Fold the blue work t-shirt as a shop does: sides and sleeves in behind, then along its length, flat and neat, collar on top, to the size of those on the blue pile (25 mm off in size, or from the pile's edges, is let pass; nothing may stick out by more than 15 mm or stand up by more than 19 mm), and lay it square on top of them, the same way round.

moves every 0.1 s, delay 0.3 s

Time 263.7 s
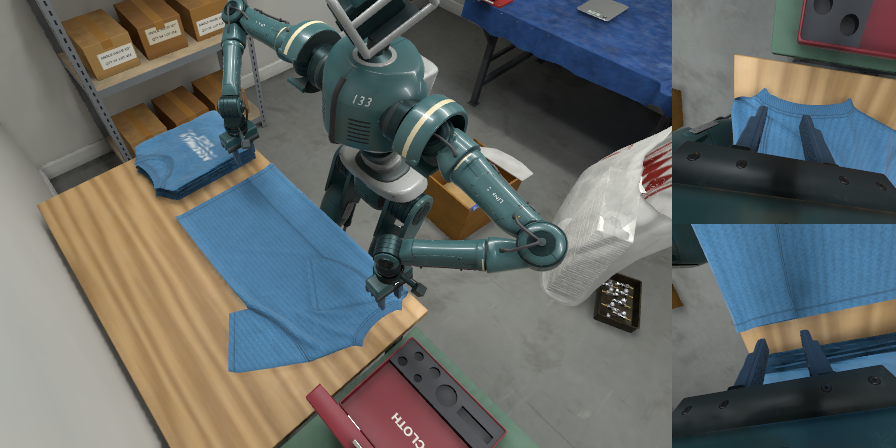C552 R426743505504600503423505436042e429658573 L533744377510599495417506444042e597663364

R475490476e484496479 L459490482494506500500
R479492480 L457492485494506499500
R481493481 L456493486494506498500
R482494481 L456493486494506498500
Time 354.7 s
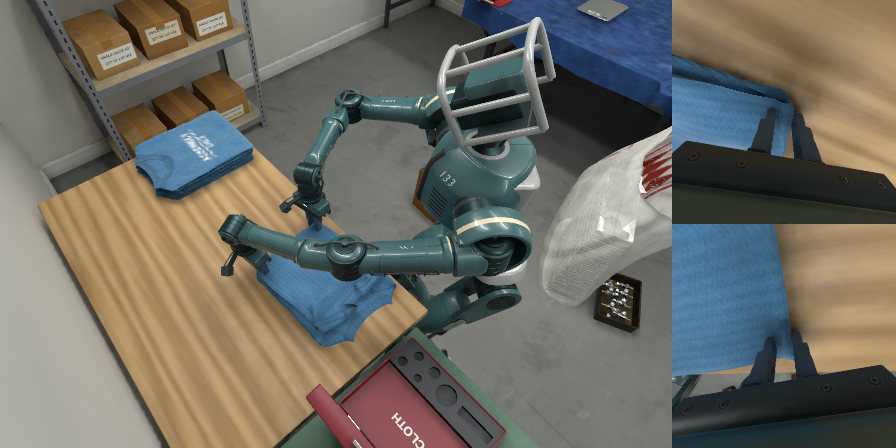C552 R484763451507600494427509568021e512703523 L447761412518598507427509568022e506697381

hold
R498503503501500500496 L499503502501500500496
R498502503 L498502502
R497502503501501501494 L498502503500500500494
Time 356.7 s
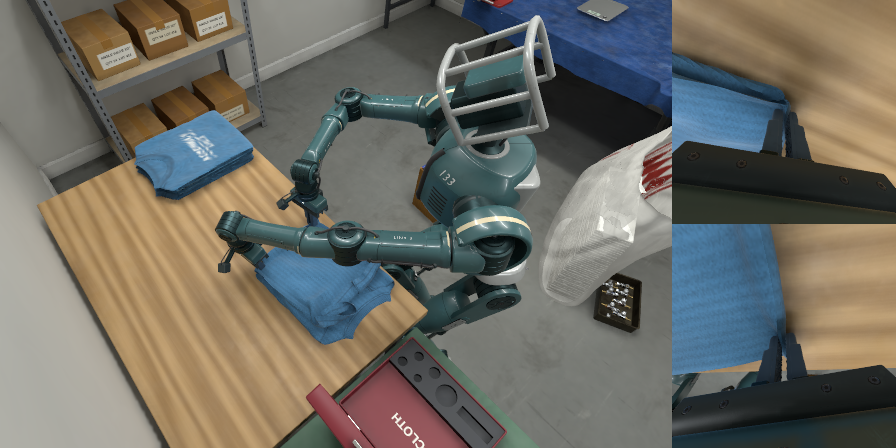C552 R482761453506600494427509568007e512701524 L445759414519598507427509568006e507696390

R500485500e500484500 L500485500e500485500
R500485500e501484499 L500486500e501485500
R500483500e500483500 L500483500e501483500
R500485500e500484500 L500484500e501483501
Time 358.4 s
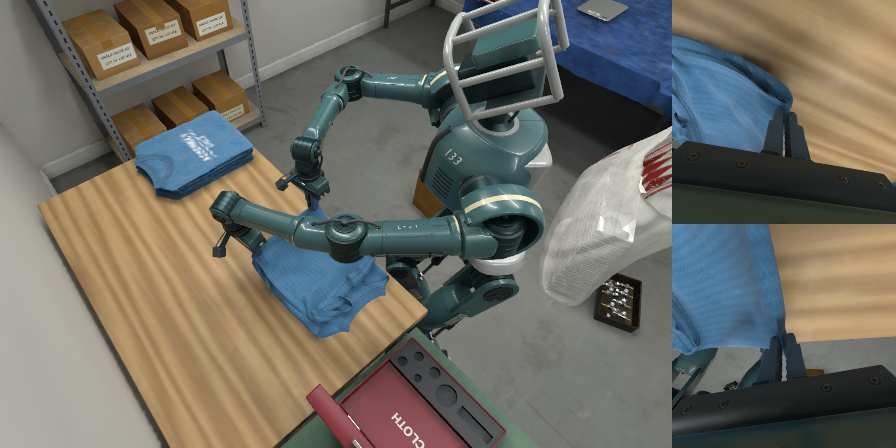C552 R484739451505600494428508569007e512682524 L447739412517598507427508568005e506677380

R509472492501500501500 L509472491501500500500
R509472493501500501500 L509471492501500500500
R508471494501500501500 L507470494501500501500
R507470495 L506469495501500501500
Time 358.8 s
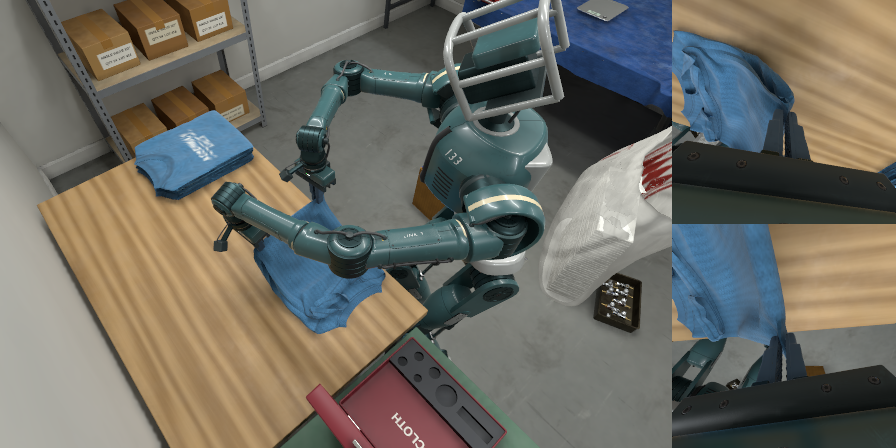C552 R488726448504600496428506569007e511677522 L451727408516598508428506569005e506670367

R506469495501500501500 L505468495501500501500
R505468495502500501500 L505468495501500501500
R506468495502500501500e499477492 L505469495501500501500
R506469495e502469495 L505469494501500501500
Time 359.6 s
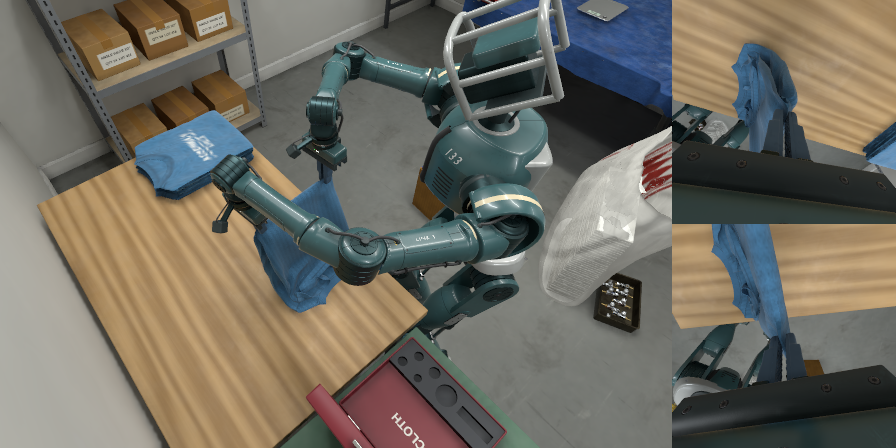C552 R493700443501600499427502569007e509660516 L456700404513599512427501569005e510657356

R502480499e503486496 L501480499
R501480499e505483497 L501480499
R502480498e507479498 L502480499
R502480498e506482497 L502479498
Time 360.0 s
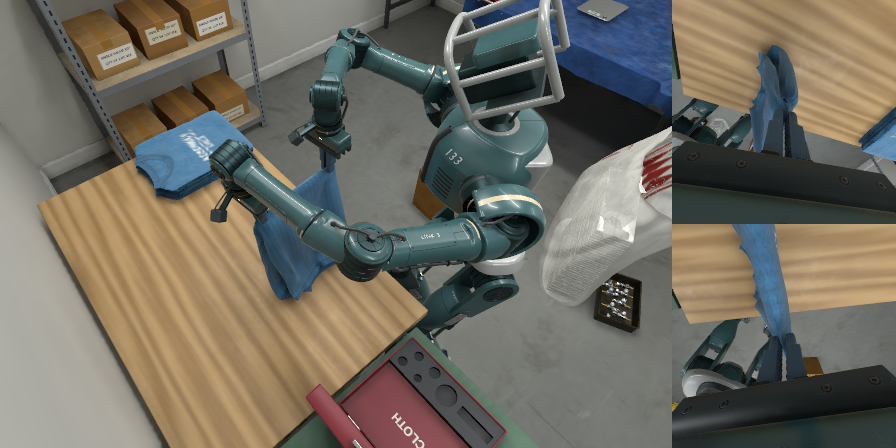C552 R495689442500600500427500569007e511649514 L457689402512599512427500569005e512652355

R502480499e505486497 L502480498
R502481499e506485497 L502481498
R501481500e508482498 L501481499e503487505
R499482501e507485498 L501482500e504485507
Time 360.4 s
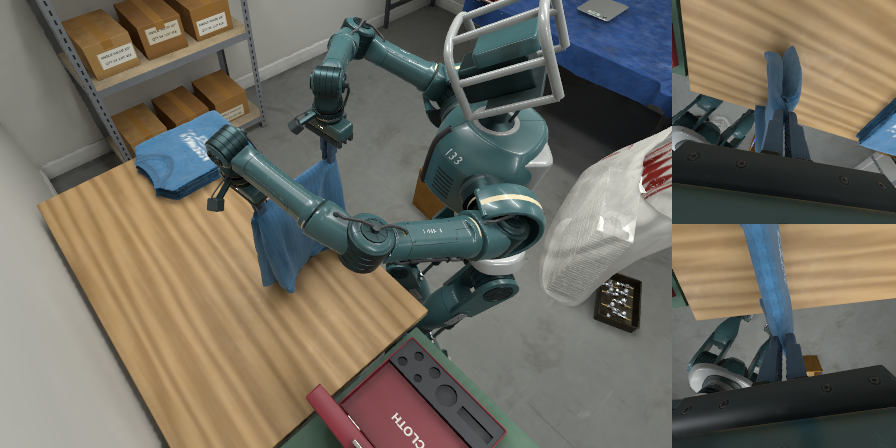C552 R496680441500600500427500569007e513641513 L458680401512599512427500569005e512648357

R499482501500499500500e505489498 L500483501500499500500e503487508
R499483502e507488498 L500483500
R498483501500499500500e509484498 L500483500500499500500
R499484501500499500500e507487498 L500484500
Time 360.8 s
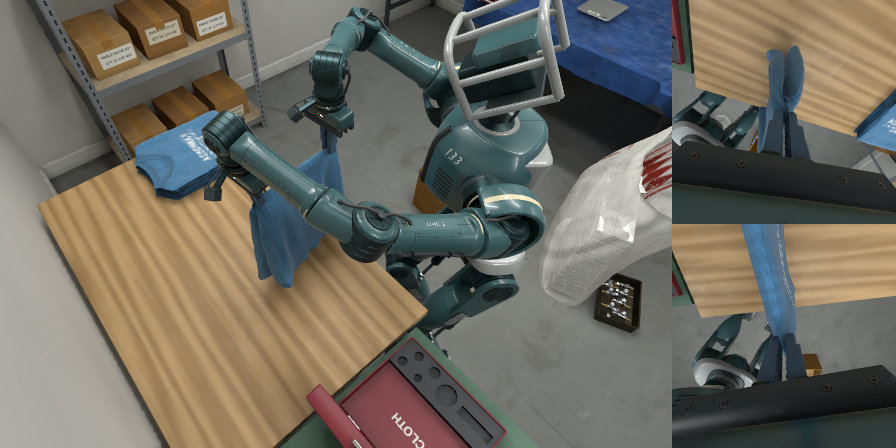C552 R495672441500600500427500569007e516635512 L459672401512599512427500568005e513643359

R500489501 L500490500500499500500
hold
R499500500
L500499500
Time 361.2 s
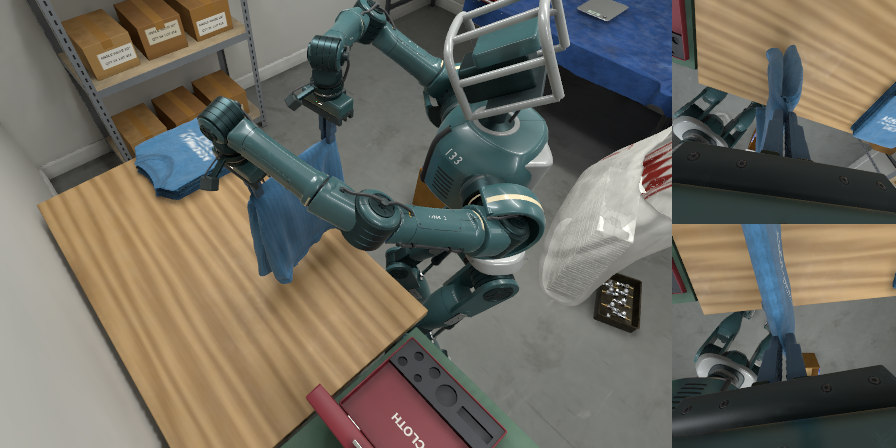C552 R495665442500600500426500567007e519629511 L459665401512599513426500567005e514639363

hold
hold
hold
hold
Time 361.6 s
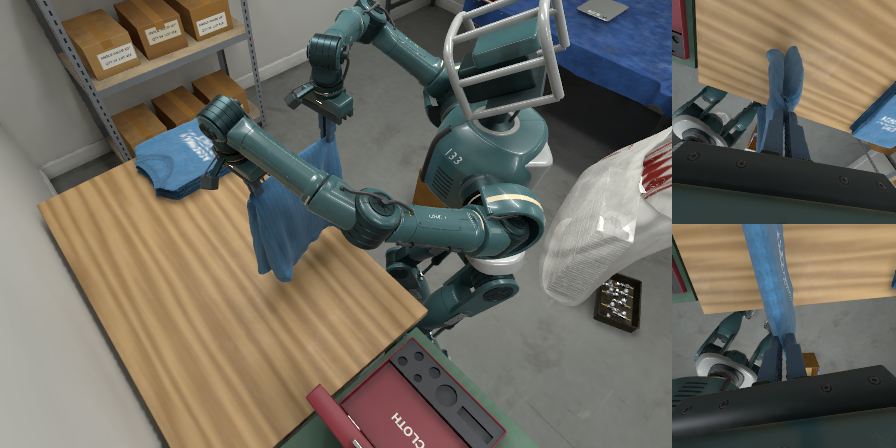C552 R495665442500600500426500567007e519629510 L459665401512599513426500567005e514638363

hold
hold
hold
hold
hold
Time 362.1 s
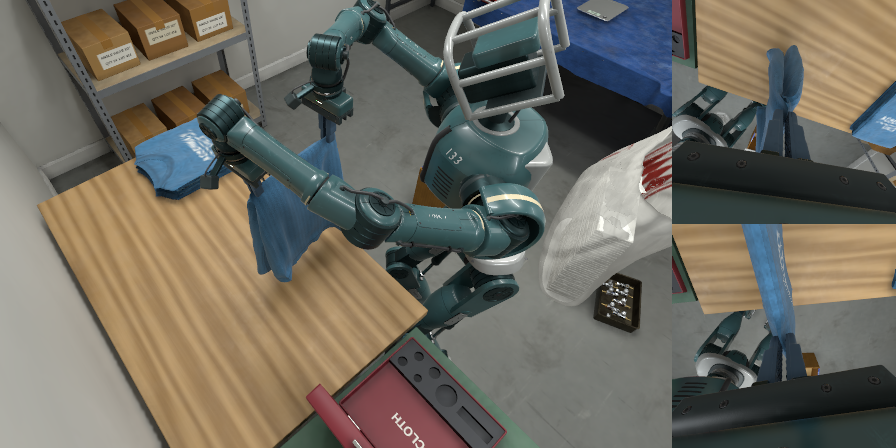C552 R495665442500600500426500567007e519629510 L459665401511599513426500567005e514638363

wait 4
L500500500
hold
hold
hold
R494496505502496502500e505494500 L498495501502497502500
R487491510503492504500e509488500 L497490502504494504500
R485488511504491505500e508489500 L497487502504492505500
R484489511504492505500e507490500 L497488502503492505500
R484493510503492505500e508490500 L496493502503492504500
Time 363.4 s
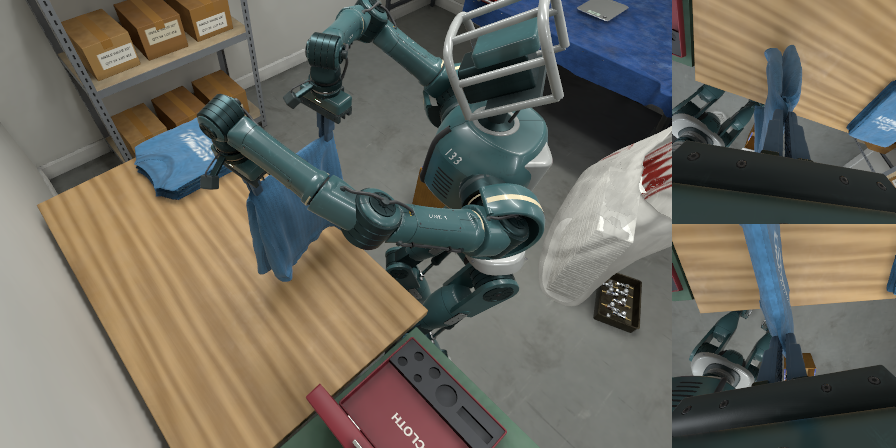C552 R493664443498600502423498564007e520628510 L458663402509598515424497565005e514638363

R484496510503492505500e506494502 L496497501503492504500
R485498510503492505500e502499503 L497498501503492505500
R484499509503492505500e500501504 L498498502503491505500
R484499508502492505500 L498498502503491505500
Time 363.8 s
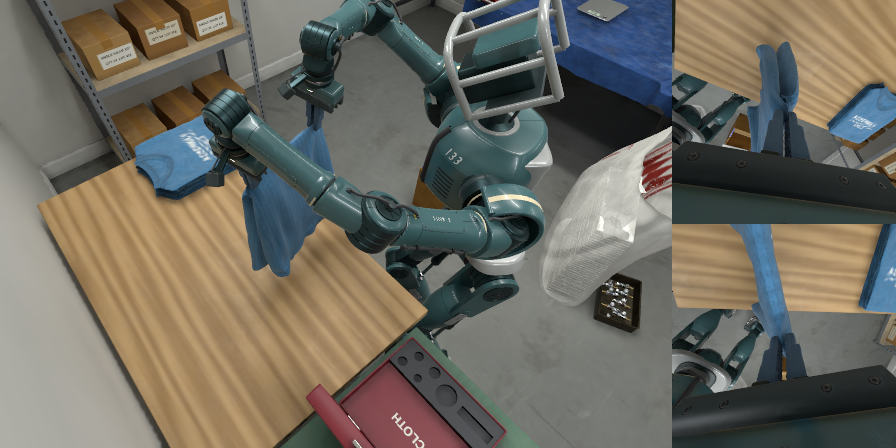C552 R486660448490599506416489554007e523623510 L457660403501598520417489555005e516637360

R484499509502492504500 L497498502503492505500
R484498509502492505500 L498498503503492505500
R484498509502492505500 L498499503502492505500
R485499508502492505500 L498498503502492505500
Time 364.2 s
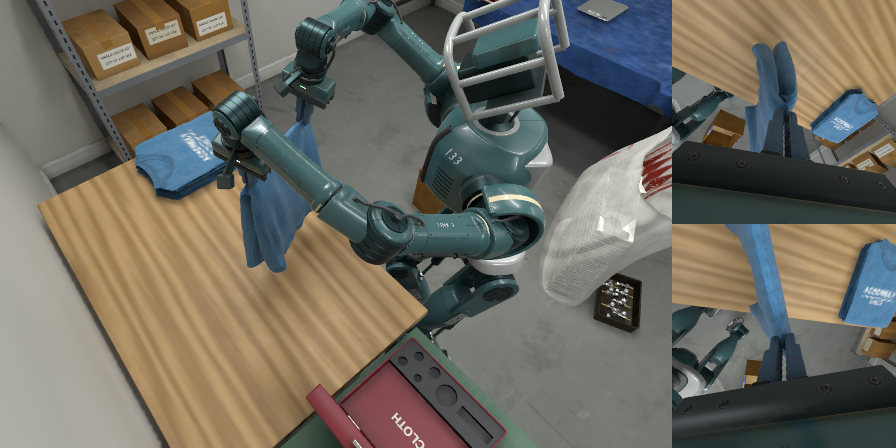C552 R479659452483598508412481543007e524624512 L456659403490597524412481543004e518637354

R484499507502492505500 L498498503502492505500
R484499507502492505500 L498498503502492505500
R484499508501492505500 L498499503501492505500
R483498508501492506500 L499498504501492505500
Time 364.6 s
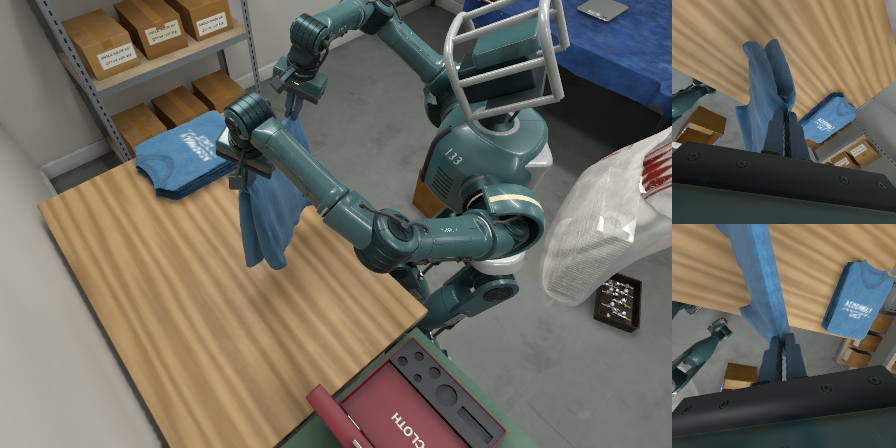C552 R472659456475596509409473531006e524625514 L455658405481595525409473532004e520637350

R484498507501492506500 L499498504501492505500
R484498506501492506500 L498499504501491506500
R484499506501492505500 L498499504501491506500
R483499507501492505500 L499498505501492505500
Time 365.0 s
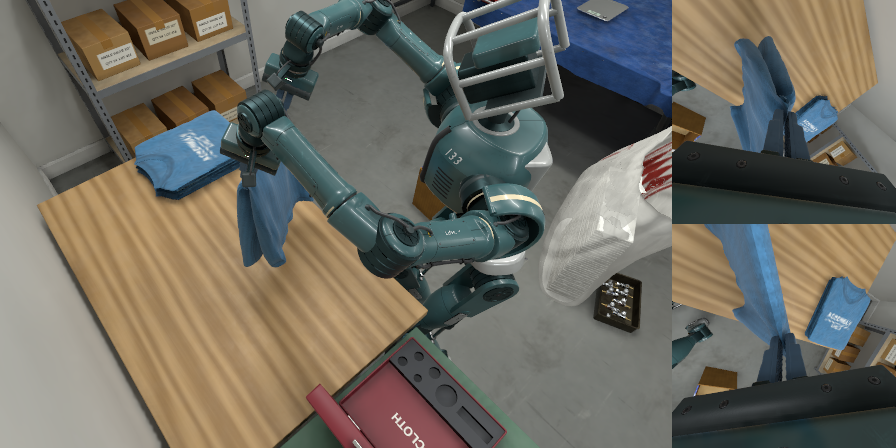C552 R465658459466594507408466519006e523626516 L454658406471592524408466520004e521636347

R483499507500492506500 L499498505501492505500
R484498506500492506500 L498498505501492505500
R485498505500493505500 L498499505500493505500
R490498503500495503500 L499499503500495504500
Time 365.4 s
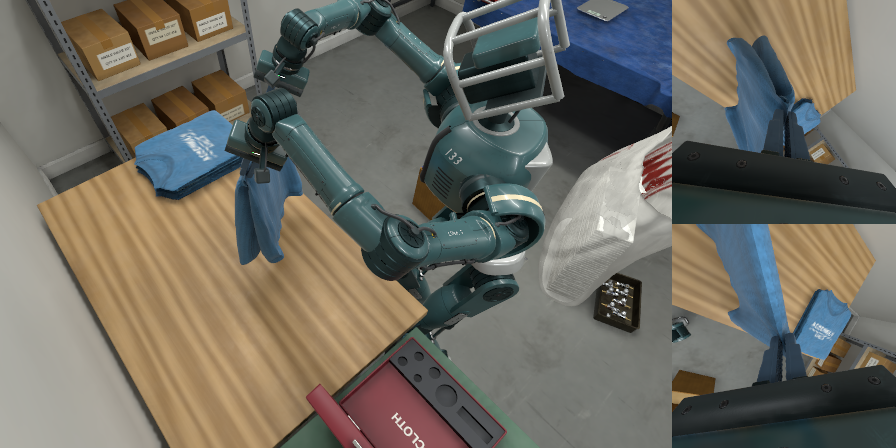C552 R458658462458591504409458507006e523628519 L453658408460589521410458508004e523635346

hold
L501499500500500500500
hold
L500500500
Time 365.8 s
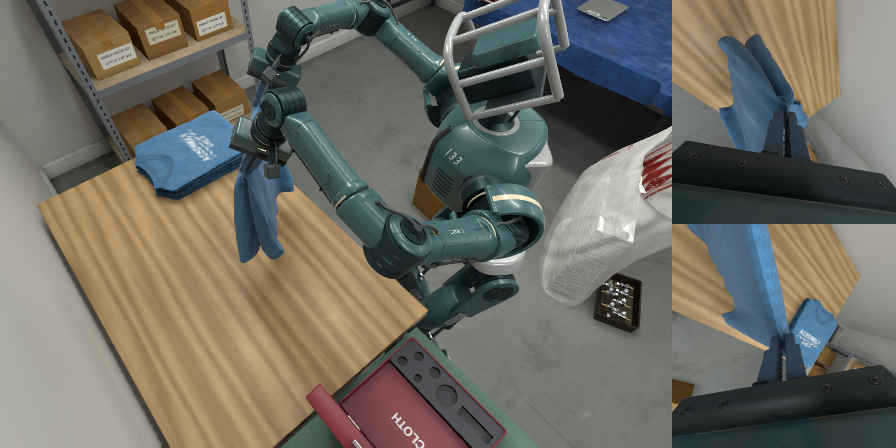C552 R453657464453588500412453499006e523630522 L453657410453587517412452500004e524634346

hold
hold
B500499501
B501497501
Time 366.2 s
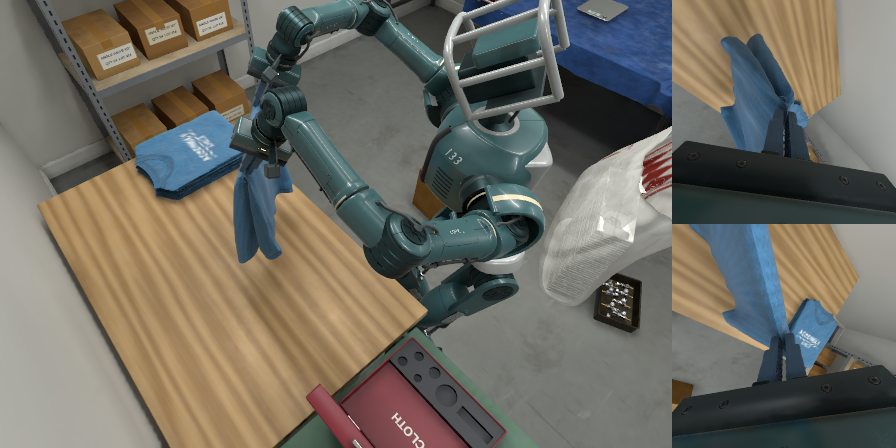C552 R453657464453588500412453500006e523630522 L453657410454587518412453501004e524634346

B501495502
B502493503
B502492504
B502490505
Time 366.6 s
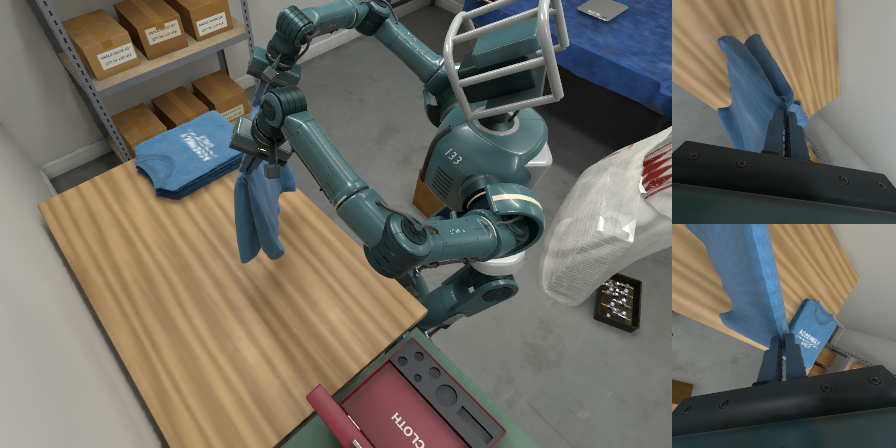C552 R453657464453588500412453499006e523630522 L453657410454587518412453500004e524634346

B502488506
B503487506
B504485507
B504484508
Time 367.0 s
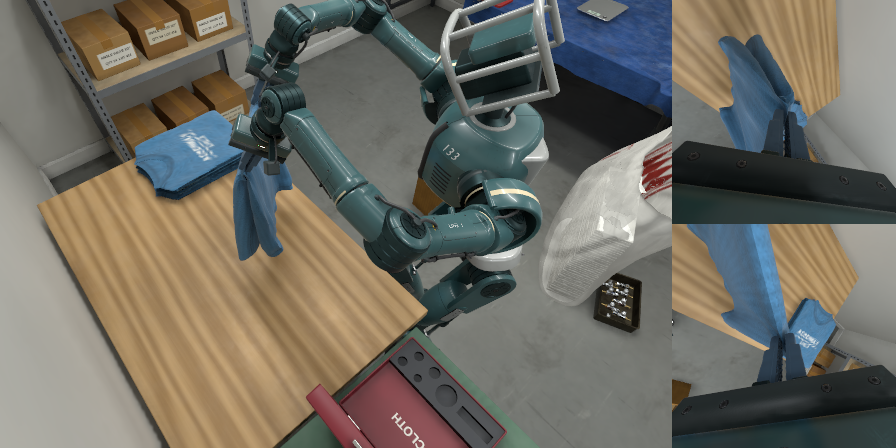C552 R451657466453588499412453498006e521630525 L452657412453587517412453499004e524634349

B504482509
B504481509
B505479510
B505478510
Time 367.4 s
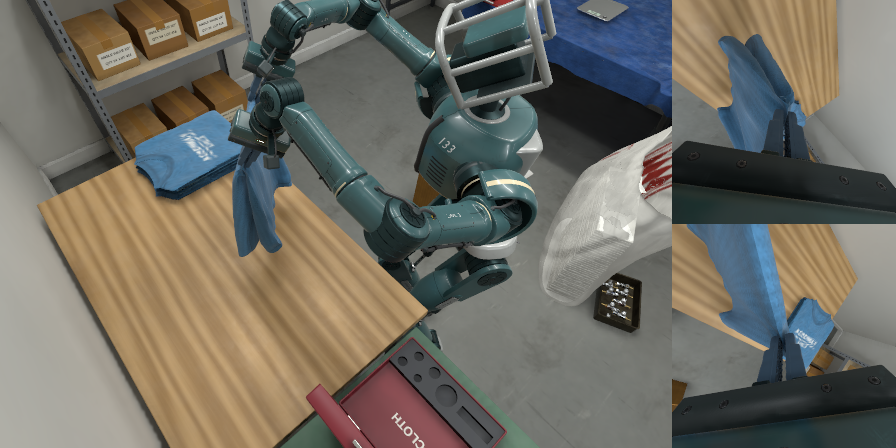C552 R449657470453588498412453496006e517630529 L451657416453587516412453497004e524634354

B506476511
B506475512
B506473513
B506472513
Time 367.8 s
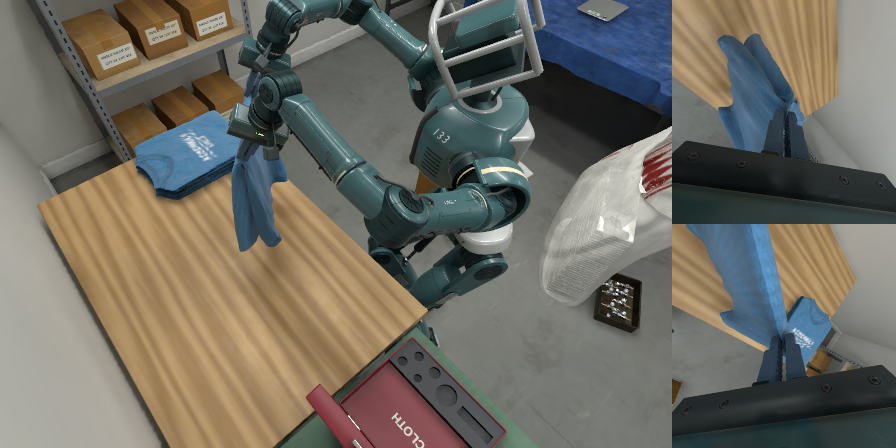C552 R446657475453588497412453494006e513630536 L450657420453587514412453495004e525634361

B507471514
B508470515
B508469515
B508468515
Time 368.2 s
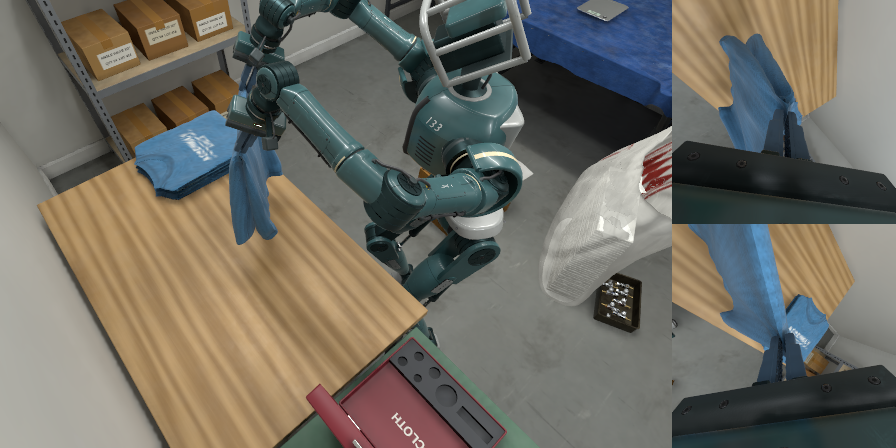C552 R442657481453588495412453490006e506630544 L448657427452587513412453491004e525634369

B508467516
B508466517
B508464517
B509463517
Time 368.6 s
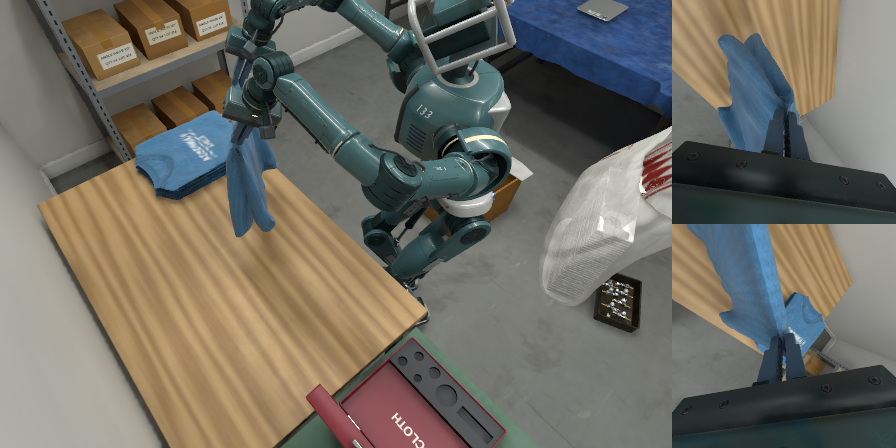C552 R436657487454588493413453486006e498630553 L445657433451587510413453487004e524634380

B509463518
B509463518
B509462518
B509461518
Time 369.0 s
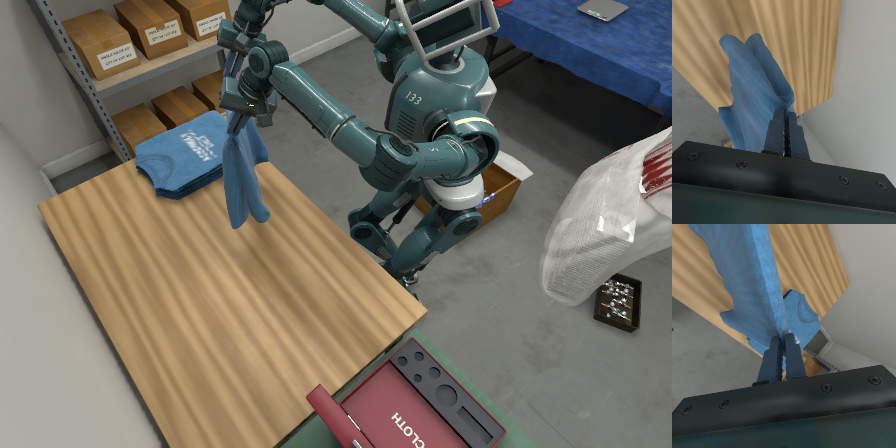C552 R430657494454588490414453482006e488630564 L441657441451587508414453483004e524634391

B510461519
B510460519
B510460520
B510459520
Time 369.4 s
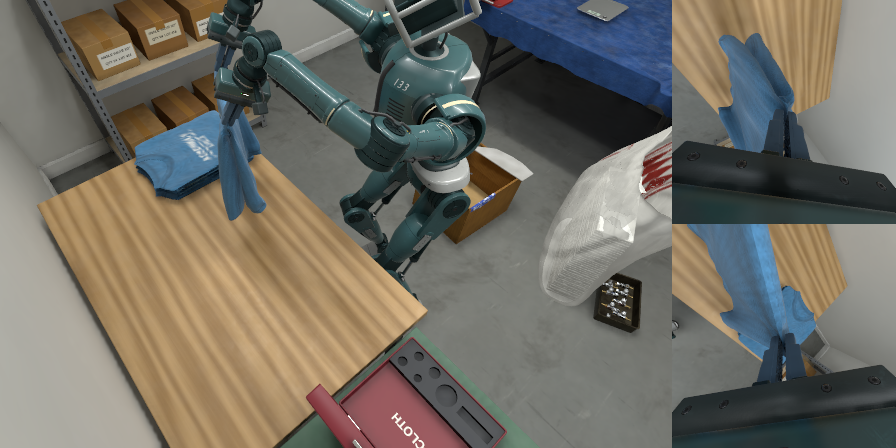C552 R423657502455588488415453477006e477630574 L437657449451587505415453478004e522634404

B510459519
B510459519
B510459520
B510459520
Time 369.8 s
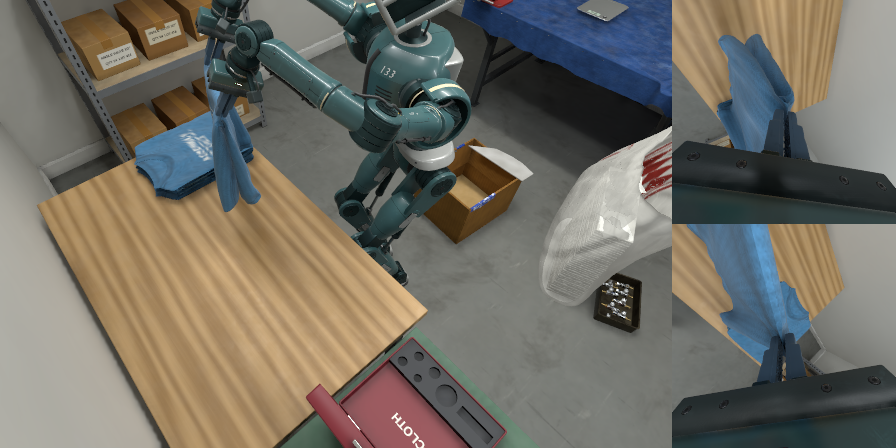C552 R415657509455588485416453472006e465630584 L432657457450587502416453473004e520634417

B510459520
B510459520
B510460519
B509460519
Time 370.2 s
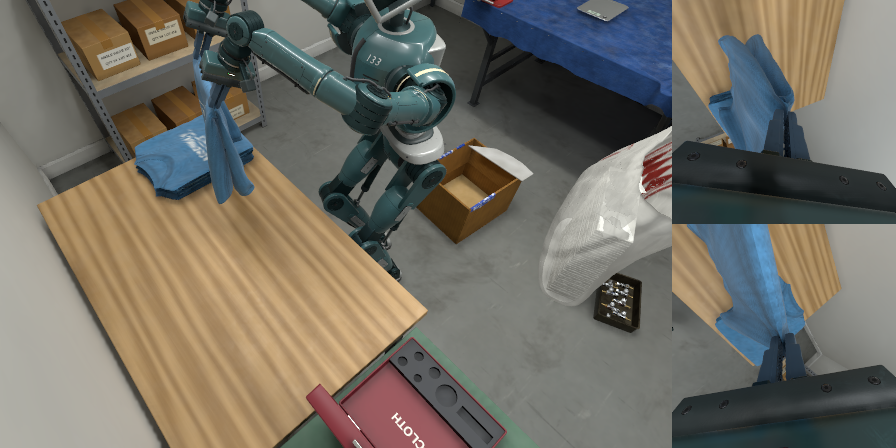C552 R406657516456588483418453467006e452630594 L426657465450587499418453468004e516634430

B509460519
B510460519
B510460519
B510461519
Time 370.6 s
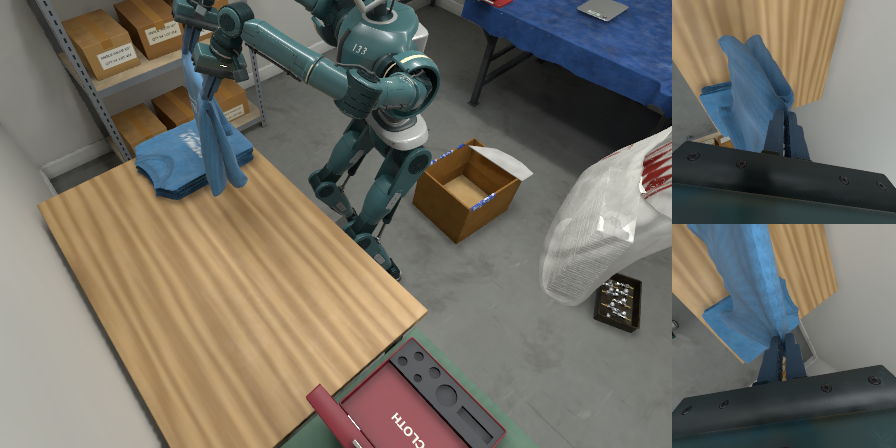C552 R397657522458588480420453462006e438630603 L421657473451587496420453463004e512634443

B509462519
B509462518
B509463517
B509464517
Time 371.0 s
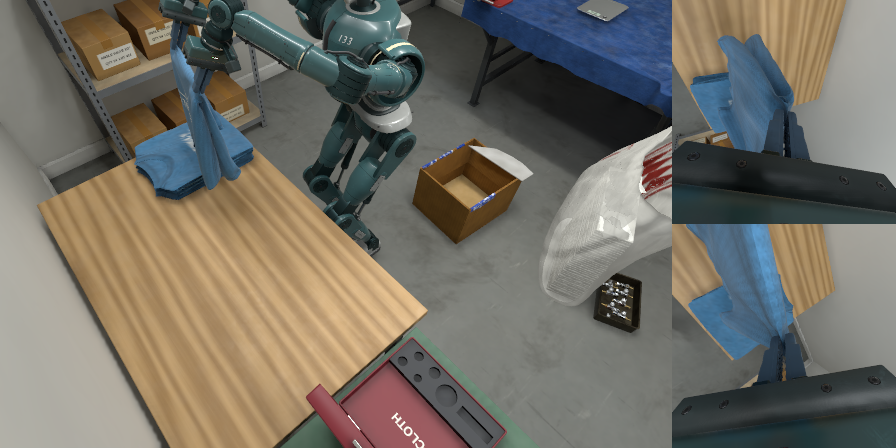C552 R388657528459588478423453458006e424630611 L414657480451587493422453459004e508634456

B508465517
B508466517
B508467516
B508467515
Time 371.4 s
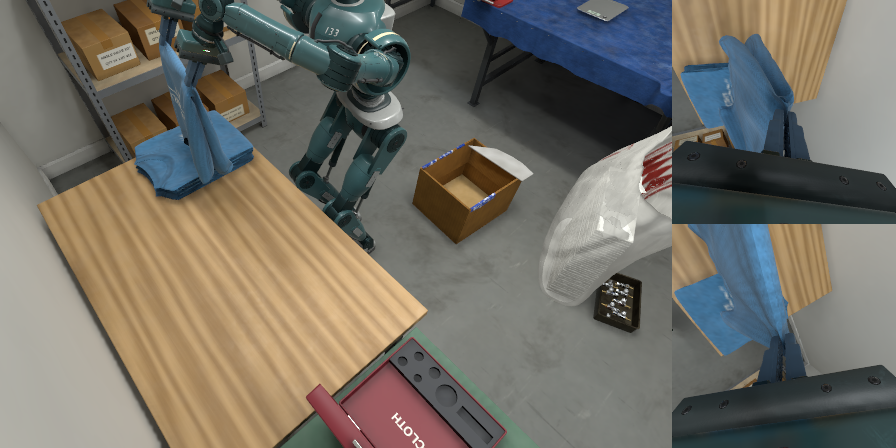C552 R380657532460588475425453454006e411630617 L408657486451587491424453455004e503634467

B507468515
B507470515
R501500500 B507471514
B507472513
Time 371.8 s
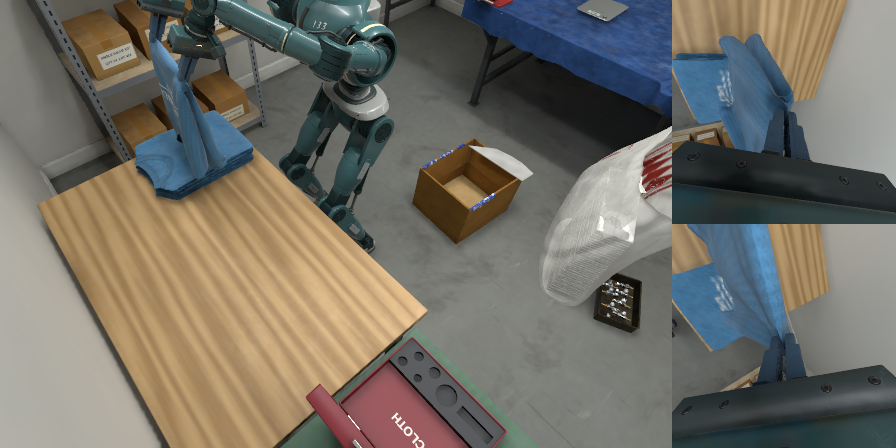C552 R372657536461588474427453450006e399630623 L402657491452587488427453451004e498634477

B506474512
B506475512
B506476512
B505478511
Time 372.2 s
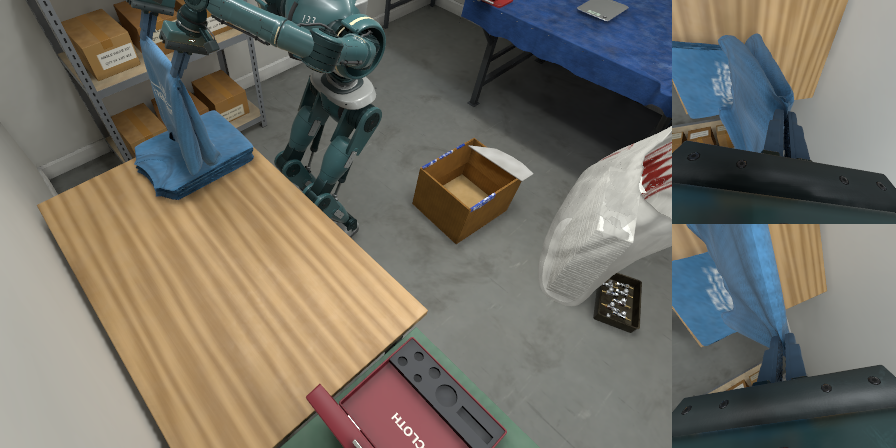C552 R365658539462588472429453447006e388630627 L397657496452587486429453448004e493634486

B505479510
B504481509
B504482508
B504484508
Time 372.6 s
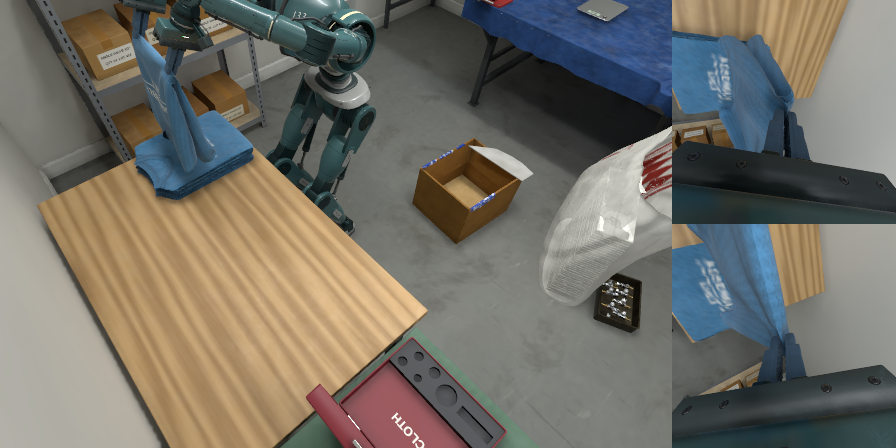C552 R359658541463588471431453445006e379630630 L393657499453587485431453446004e489634492

B504485507
B503487506
B502488506
B502490505
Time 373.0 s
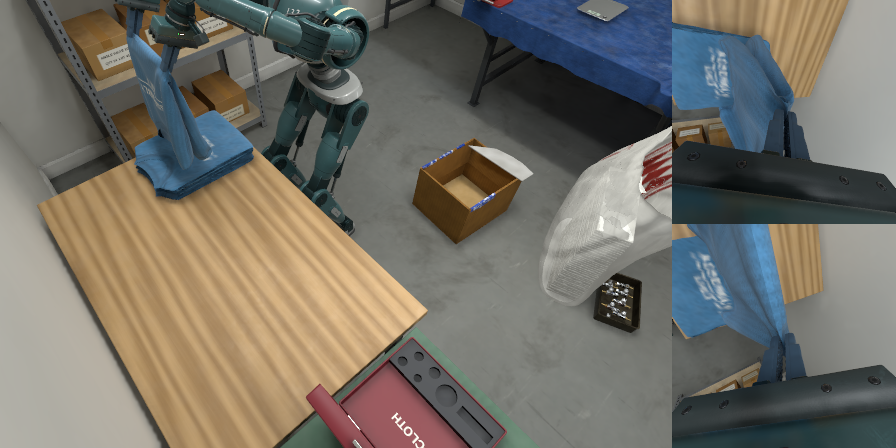C552 R355658543464588470433453443006e372630632 L390657501453587484432453444004e485634497

B502492504
B502494503
B501495502
hold
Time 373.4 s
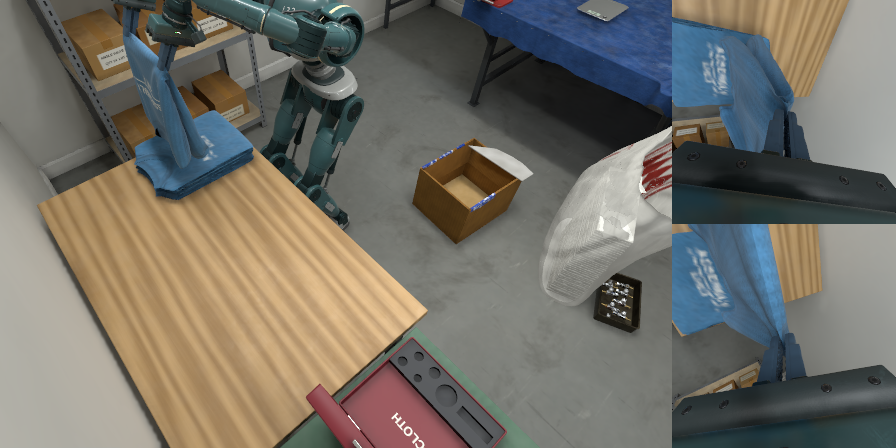C552 R352657544465588469434453442006e367630633 L388657503453587483433453443004e483634501

B500499501
hold
hold
hold
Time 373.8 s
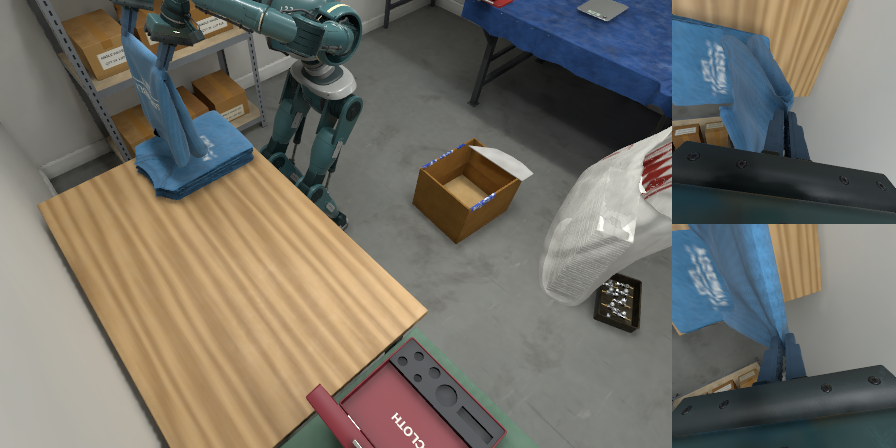C552 R351658545465588469434453442006e366630634 L387657504454587483433453443004e482634502

hold
hold
hold
hold
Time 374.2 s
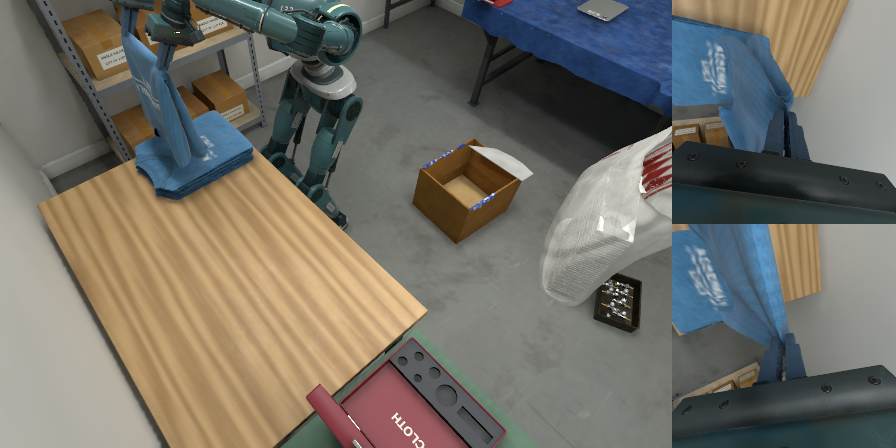C552 R351658544465588469434453441006e366630634 L387657503454587483433453442004e482634502

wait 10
R492499493499500501500 L492500494499500501500
R484499487497501503500 L483500487498499503500
R480500484497501503500 L478501483497499504500
R480500484497500504500 L479501483497500504500
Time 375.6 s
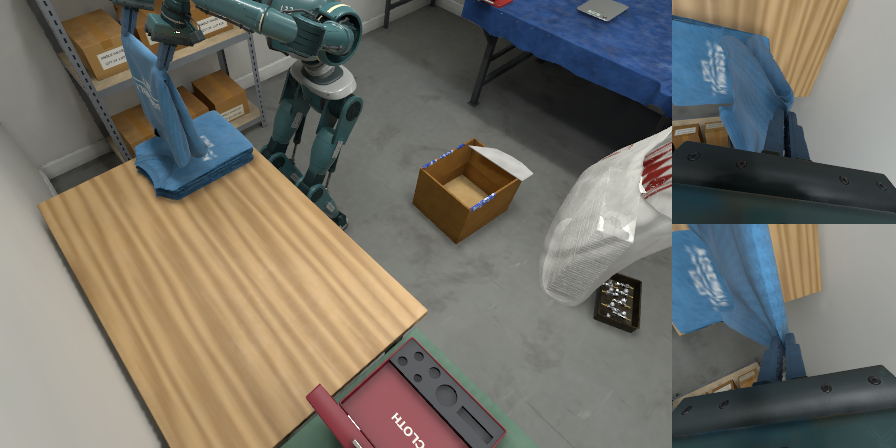C552 R351658544465588469434453441006e366630634 L387657503454587483433453442004e482634502

R481499484496500504500 L480500485497501504500
R480499485496501504500 L480499484497500504500
R480500485497501504490 L479500484497500504500
R480500484497500504500 L480500484497500504500
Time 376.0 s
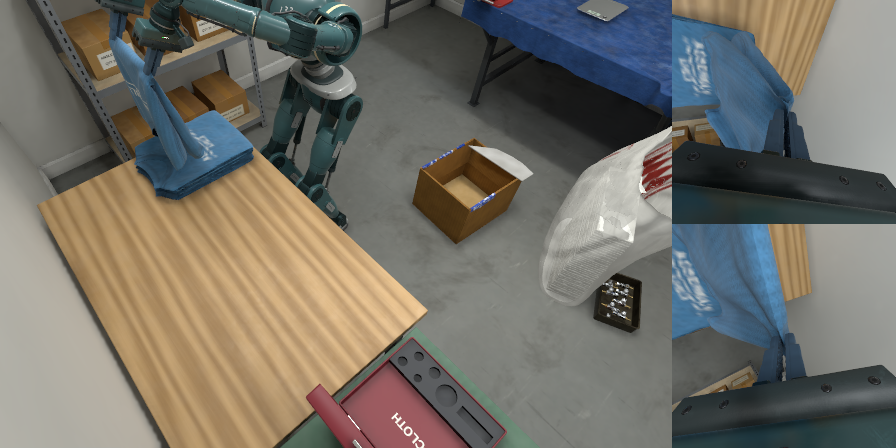C552 R343657538461585466436448444006e366631629 L379657497450584479436448444004e477635503

R481499484497500503500 L480500484496500504500
R480499485496501503500 L480500485496500504500
R481501485496500504500 L480501485497500504500
R481504485496500505500 L481504485497500504500
